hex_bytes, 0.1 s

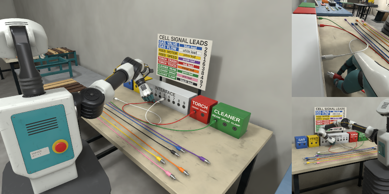R 62 565 1158, 49 87 6, 14 -1 -99, 3, tips 16 34 125, 16 59 125, 6 44 64, -10 42 57, -21 41 51. Base. Camera 587, 0 42 91, 100 -1 0

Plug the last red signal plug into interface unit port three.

82683274A800800800FFF800800800800800800800800800800800800800800800800800800
